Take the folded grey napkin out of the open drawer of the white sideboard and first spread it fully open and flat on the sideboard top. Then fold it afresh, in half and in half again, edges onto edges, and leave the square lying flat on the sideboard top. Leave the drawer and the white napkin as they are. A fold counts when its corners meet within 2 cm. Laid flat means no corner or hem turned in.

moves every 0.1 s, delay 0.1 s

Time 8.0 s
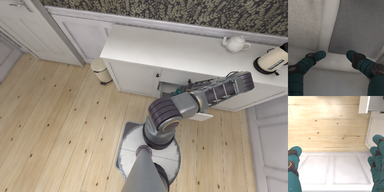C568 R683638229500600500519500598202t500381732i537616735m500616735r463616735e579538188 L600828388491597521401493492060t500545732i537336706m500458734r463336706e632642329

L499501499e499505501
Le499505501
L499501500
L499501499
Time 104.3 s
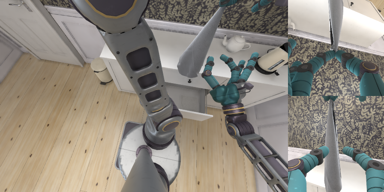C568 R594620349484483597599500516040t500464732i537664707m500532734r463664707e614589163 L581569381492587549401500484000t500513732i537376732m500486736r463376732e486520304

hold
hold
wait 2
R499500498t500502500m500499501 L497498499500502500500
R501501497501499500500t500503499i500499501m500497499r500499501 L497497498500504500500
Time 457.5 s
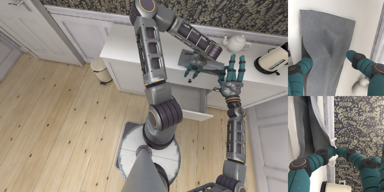C569 R657689383504500600500400500000t500483730i537642724m500510731r463624732e611684193 L606702421510581557516442580060t500545732i537339709m500457735r463336707e496587389

hold
hold
hold
hold
hold
L499498499
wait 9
L495498499t500497500i500497497m500503500
L492499498501500500500t500492500m500509500
L489500498t500488500m500512500
L487500499501500500500t500498499m500503499
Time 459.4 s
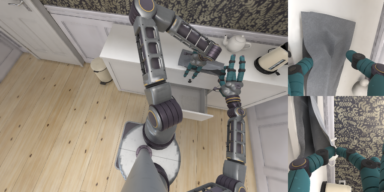C569 R657689383504500600500400500000t500483730i537642724m500510731r463624732e611684193 L605702421510581558516441580054t500543732i537339710m500460735r463336707e496586388

L486499500501500499500t500491498i500499499m500512496r500505505
L486499499501500499500t500496500i500496496m500503500r500499500
L485500500501500500500t500497501e490502498
L486500500501500500500t500500501m500499501r500499498e491504499
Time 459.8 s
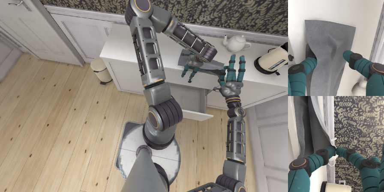C569 R657689383504500600500400500000t500483730i537642724m500510731r463624732e611684193 L599703421510580559515440579034t500534731i537341711m500472732r463337708e491585387

L486500500501500500500t500492498i500499499m500513496r500503503e491502498
L487499500502500500500t500499500i500495495m500500501r500498498e493502498
L489499500t500497499i500496496m500503499r500497497
L491498500t500502501i500494494m500493502r500496496
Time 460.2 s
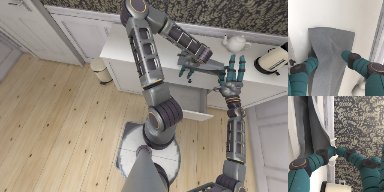C569 R657690383504500600500400500000t500483730i537642724m500510731r463624732e611684193 L594704422511579561515438577025t500530731i537342713m500477732r463340710e486585385

Lt500502501i500496496m500496501
L497498500i500496496
Li500496497
L499498499501500500500i500496497
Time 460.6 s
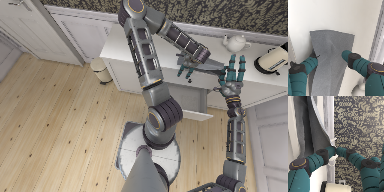C569 R657689383504500600500400500000t500483730i537642724m500510731r463624732e611684193 L592704422511579561515438577033t500532732i537344714m500471734r463336706e484585384

Li500495496
Li500494494
Li500495495
Li500495495
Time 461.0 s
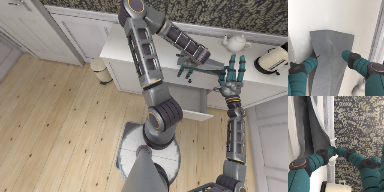C569 R657689383504500600500400500000t500483730i537642724m500510731r463624732e611684193 L592704422510578562515438577033t500532732i537340711m500471734r463336706e484585384

hold
hold
Li500494494
Li500494494
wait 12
L495498500
L492498501
L489498502
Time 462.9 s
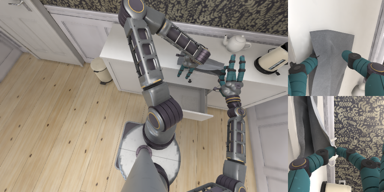C569 R657689383504500600500400500000t500483730i537642724m500510731r463624732e611684193 L591704422510578562515438577033t500532732i537341711m500471734r463336706e484585384

L487498502
L486498502e488502496
L487497502e488502496
L487498502e490501496
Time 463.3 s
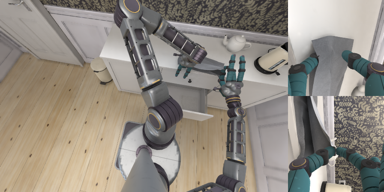C569 R657689383504500600500400500000t500483730i537642724m500510731r463624732e611684193 L586704423511578561515438577033t500532732i537341711m500471734r463336706e479584382

L489498501e492501497
L490498501
L493498501
L496498500
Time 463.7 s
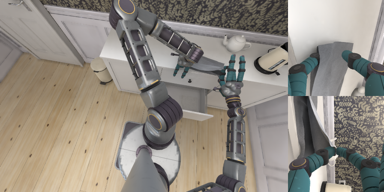C569 R657689383504500600500400500000t500483730i537642724m500510731r463624732e611684193 L582704424511578561515438577033t500532732i537341711m500470734r463336706e474583379

hold
hold
hold
L498498500
hold
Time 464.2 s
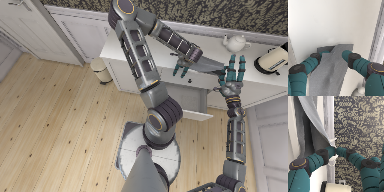C569 R657690383504500600500400500000t500483730i537642724m500510731r463624732e611684193 L581704424511578562515438577033t500532732i537341711m500470734r463336706e474583379

hold
hold
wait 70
L502498498500502500500
L504499497500504500500
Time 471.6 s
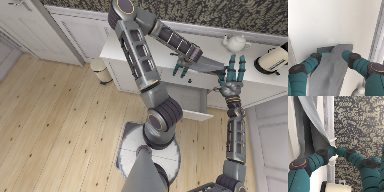C569 R657689383504500600500400500000t500483730i537642724m500510731r463624732e611684193 L581704424510578562515438577033t500532732i537341711m500470734r463336706e474583379

L505499496500505500500
L506499496500506499500
L506499496500506499500
L504498497500505500500
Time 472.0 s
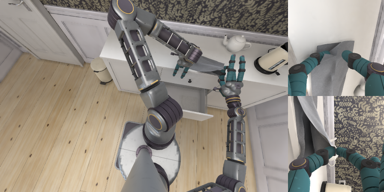C569 R657690383504500600500400500000t500483730i537642724m500510731r463624732e611684193 L584704423515578561521438575033t500532732i537341711m500470734r463336706e473583378

L501498498500503500500
hold
hold
hold
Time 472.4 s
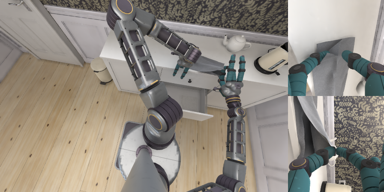C569 R657690383504500600500400500000t500483730i537642724m500510731r463624732e611684193 L585704422517578560524438574033t500532732i537341711m500470734r463336706e472583378

hold
hold
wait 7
L497497498500498500500
L495497497500496500500
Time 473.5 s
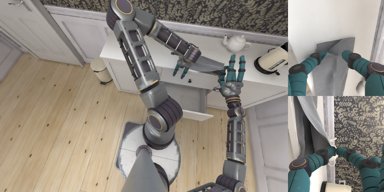C569 R657689383504500600500400500000t500483730i537642724m500510731r463624732e611684193 L585704422517578560524438574033t500532732i537341711m500471734r463336706e472583378

L492497496500495500500
L490498494500494500500e503505504
L489497493500494500500
L491498493500495500500
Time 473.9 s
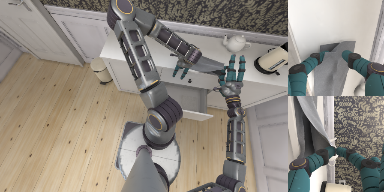C569 R657689383504500600500400500000t500483730i537642724m500510731r463624732e611684193 L582704420513578561518438576033t500532732i537341711m500470734r463336706e473583378

L493498494500497500500
L494498495
hold
hold
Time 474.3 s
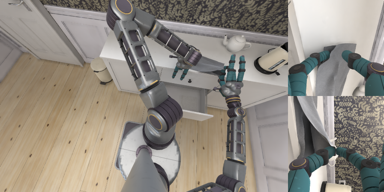C569 R657690383504500600500400500000t500483730i537642724m500510731r463624732e611684193 L579703418511578561515438577033t500532732i537341711m500470734r463336706e472583378

hold
hold
hold
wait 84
L496497497
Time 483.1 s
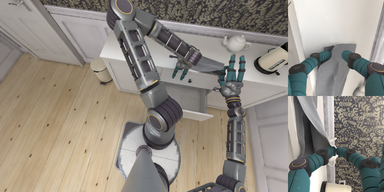C569 R657690383504500600500400500000t500483730i537642724m500510731r463624732e611684193 L579703418511578561515438577033t500532732i537341711m500470734r463336706e472582378

L493496495
L491495491
L493495487
L497495482e504502502
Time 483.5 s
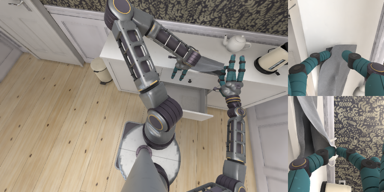C569 R657689383504500600500400500000t500483730i537642724m500510731r463624732e611684193 L577703416511578561515438577033t500532732i537341711m500470734r463336706e471581376

L502497480
L508499480
L512499482
L512498486
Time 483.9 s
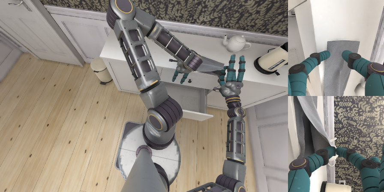C569 R657690383504500600500400500000t500483730i537642724m500510731r463624732e611684193 L579702408511578562515437577033t500532732i537341711m500470734r463336706e473581377

L510498491
L506498495
hold
hold
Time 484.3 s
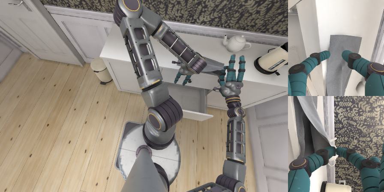C569 R657690383504500600500400500000t500483730i537642724m500510731r463624732e611684193 L583702405511578562515438577033t500532732i537341711m500470734r463336706e480581381

hold
hold
hold
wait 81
L504496499499501500500t500505500m500495500e500504502
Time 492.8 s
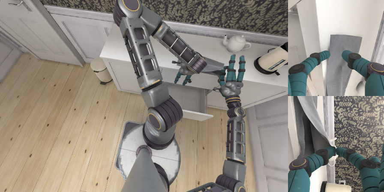C569 R657690383504500600500400500000t500483730i537642724m500510731r463624732e611684193 L583702405511578561515438577033t500532732i537341711m500470734r463336706e480581381

L510493497497502499500t500511500m500489500
L517490495495503498500t500516500m500484500
R499497499e501497503 L522489494493504498500t500518500m500482500
R499497500 L525490494494505497500t500519500m500482500
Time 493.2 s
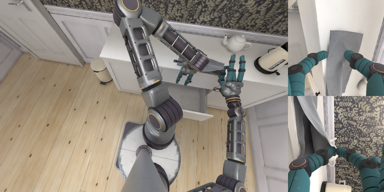C569 R657689383504500600500400500000t500483730i537642724m500510731r463624732e611684193 L587700404513581558517441579052t500541732i537341711m500461734r463336706e480580380

R499496500500499499500 L526492493495505496500t500514500m500487500e502507505
R498495500500498499500 L525494492497505495500m500493500e502511507
R499494500500498500500 L525495492498506495500e504512507
R499494501500498500500 L525496491499506495500e505512508
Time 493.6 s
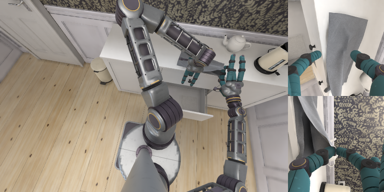C569 R657689383503500600499400500000t500483730i537642724m500510731r463624732e612683193 L599698401520584550520447582087t500559732i537341711m500443735r463336706e481581381

R500494500500498500500 L525496491499505495500e508512508
R500494500e499502506 L525497492499505494500e507513508
R499495500500498500500 L526497492499505494500e506513508
R498495501 L525498492500505495500e510515510
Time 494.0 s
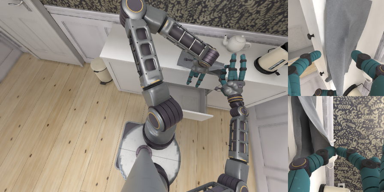C569 R657687384500500600500400500000t500483730i537642724m500510731r463624732e612681195 L611697397529584547522447582089t500560732i537341711m500443735r463336706e485585385

R499495500 L526499493502505495500e513516511
R498495500501499500500 L526501493502505495500e514516511
R498496500 L525501494502504495500e513518511
R499496500500499500500 L521500495502504495500e511515508
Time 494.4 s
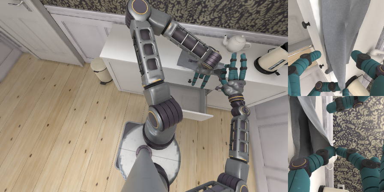C569 R657686384498500600500400500000t500483730i537642724m500510731r463624732e612681196 L623698395537581546524444579089t500560732i537341711m500443735r463336706e491590389

R498497500 L516500495501503496500e508513506
L510499496501502497500
L506499497501502498500
R499497499 L503498499
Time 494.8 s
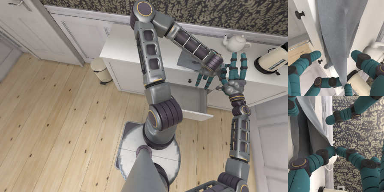C569 R657685384497500600500400500000t500483730i537642724m500510731r463624732e612680196 L631698393543578546524441577089t500560732i537341711m500443735r463336706e495594391

L500498499
hold
hold
hold
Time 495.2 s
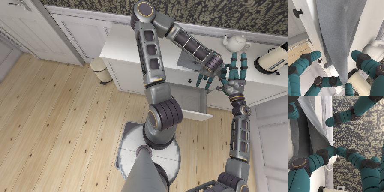C569 R657685384497500600500400500000t500483730i537642724m500510731r463624732e613680196 L632698393544577546525440576089t500560732i537341711m500443735r463336706e496595392

hold
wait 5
L500498502
L503498506500499500500
L505497510
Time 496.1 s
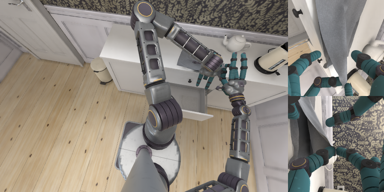C569 R657685384497500600500400500000t500483730i537642724m500510731r463624732e613680196 L632698394544577546525440576089t500560732i537341711m500443735r463336706e496595392

L507497513500498501500
L506498515e509503503
L506498515500498501500e508505504
L503498515500498501500
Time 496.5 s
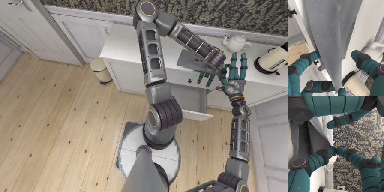C569 R657686384498500600500400500000t500483730i537642724m500510731r463624732e612681196 L635699400542578547524441577089t500560732i537341711m500443735r463336706e498595392

L503498515499498501500
R499498499 L502498516499498501500
L500499516499498502500
R499499499 L497499516499496503500e509499501
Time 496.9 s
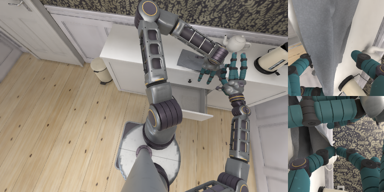C569 R657686384498500600500400500000t500483730i537642724m500510731r463624732e612681196 L637699407538580547523443579089t500560732i537341711m500443735r463336706e501594392

R499500498 L494499514499495504500e511499501
R499501498500501500500 L491499513500494504500e510499501
R498501497 L489498512500494504500e510498501
R498501498500502500500 L487499510500494504500
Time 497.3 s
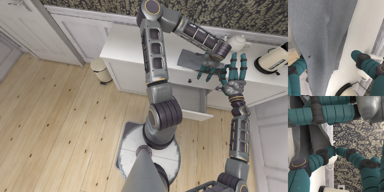C569 R657686384498500600500400500000t500483730i537642724m500510731r463624732e612681195 L634700413530583548520446581089t500560732i537341711m500443735r463336706e504592392

R499501498 L486499510501495504500
R499502498500502500500 L486499508501495504500
R499502497500503500500 L485498507501496504500
R499502497500503499500 L484498506501496504500
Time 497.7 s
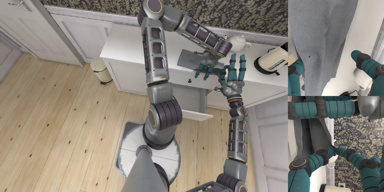C569 R657688383501500600500400500000t500483730i537642724m500510731r463624732e612683194 L628700417522584550517447583089t500560732i537341711m500443735r463336706e505590392

R499502497500502499500e499502500 L485498506501496504500e504500500
Re500500501 L491498504501497502500
hold
hold
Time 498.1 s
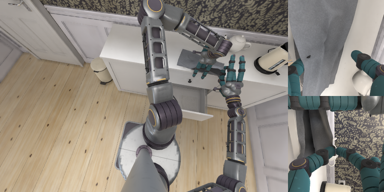C569 R657690383504500600500400500000t500483730i537642724m500510731r463624732e611683192 L623700420516584551516446583089t500560732i537341711m500443735r463336706e505588391

L499498499
hold
hold
L492498500500500501500t500496500i500495495m500504500
L484499501501499501500t500490500m500509500
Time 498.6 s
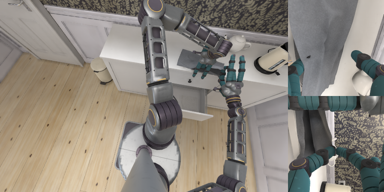C569 R657690383504500600500400500000t500483730i537642724m500510731r463624732e612683193 L623700420516584552516446583089t500560732i537341711m500443735r463336706e506588391

L481500501501499501500t500488500m500512500
R498498499 L482500501501499501500t500488500m500512500
L483500502501499502500t500488500m500512500
L483500501501499502500t500488500m500512500e494500499
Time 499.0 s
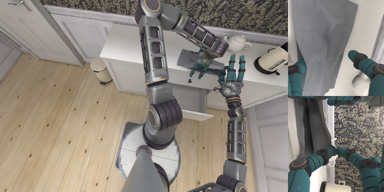C569 R657690383504500600499400500000t500483730i537642724m500510731r463624732e612683193 L617701421514584553516445582067t500550732i537342712m500454735r463336706e502586390

L482500501t500488500m500512500e492502499
L482500501501499501500t500497499i500494495m500503499r500501501e492502499
R499497499500501500500 L483500501501499502500t500491497i500497497m500513496r500506505
L484500500501499502500t500496500i500494495m500503500r500500501
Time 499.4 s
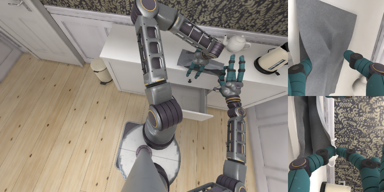C569 R657690383504500600499400500000t500483730i537642724m500510731r463624732e612683193 L609702422512583554516445582042t500537732i537342712m500467734r463336706e497585388

L485499501t500495499i500497497m500507499r500501501
L484499501501499501500t500489497i500501500m500515495r500507506
L485500500t500502501i500496496m500498501r500498498
L485500499t500496500i500496497m500505500r500502501
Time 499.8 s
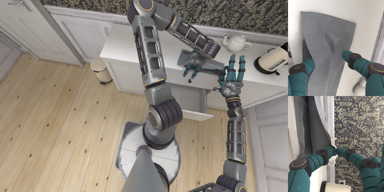C569 R657690383504500600500400500000t500483730i537642724m500510731r463624732e612683192 L603703422510583555516444581026t500531730i537342712m500476732r463339710e494584387

L486500499500499500500t500504502i500488489m500490504r500494495e490503499
L487499499i500494494e490504499
L487499499501500500500t500503501i500496497
L488499498
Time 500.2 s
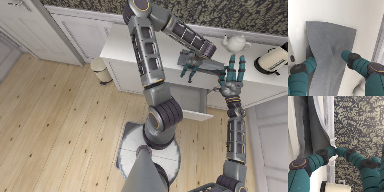C569 R657690383504500600500400500000t500483730i537642724m500510731r463624732e612683192 L597703422509583556516444581030t500531731i537337707m500473734r463336707e489583385

L488500498
L489500499501499500500
L490499500
L491498500
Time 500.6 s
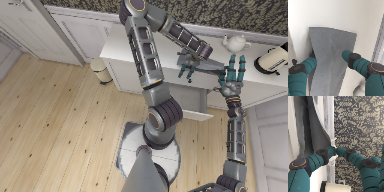C569 R657689383504500600500400500000t500483730i537642724m500510731r463624732e612683192 L593704422510582557515442580033t500532731i537336706m500471734r463336706e485582383

hold
hold
L499499499
hold
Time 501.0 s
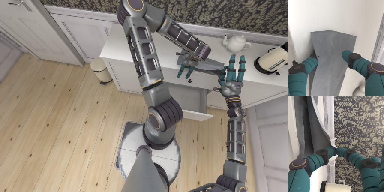C569 R657689383505500600500400500000t500483730i537642724m500510731r463624732e612683192 L591704422509582557515442580033t500532731i537336706m500470734r463336706e484582383

hold
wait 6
L499498498t500498500m500502500
L499499497499500500500t500496500m500505500
L499499496
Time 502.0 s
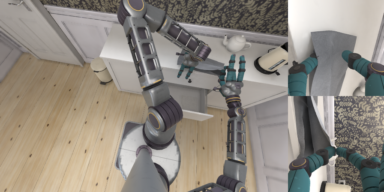C569 R657689383505500600500400500000t500483730i537642724m500510731r463624732e612683192 L591704422509582557515442580033t500532731i537336706m500471734r463336706e484582383

L499499496498500500500t500496500m500505500
L498499496t500496500m500505500
L498499496498500500500t500496500m500505500
L498500496t500496500m500505500
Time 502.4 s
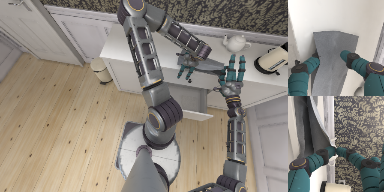C569 R657689383505500600500400500000t500483730i537642724m500510731r463624732e612683192 L591704420509583555515444581022t500527731i537336706m500477734r463336706e484582383

L498500496498500500500t500496500m500505500e500504502
L498499496t500496500m500505500e499504502
L498499497499500500500t500496501m500505500e500504502
L498499496498500501500t500496501m500505500e501503502
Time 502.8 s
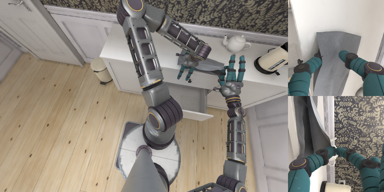C569 R657690383505500600500400500000t500483730i537642724m500510731r463624732e612683192 L591705419509584553516446583012t500523731i537336706m500483735r463336706e483582382

L499499496t500496500m500505500
L499498497499500500500t500495500m500505500
L498498498499500500500t500495500m500505500
L498498498t500495500m500505500
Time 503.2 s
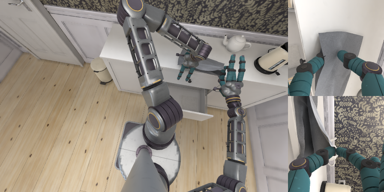C569 R657689383505500600500400500000t500483730i537642724m500510731r463624732e612683192 L590706417508585551516448584001t500518732i537336706m500489735r463336706e483582383

L499498499499500500500t500494500m500506500
Lt500493499m500506499
Lt500493497i500502502m500510496r500502502
Lt500487495i500510508m500518492r500507506
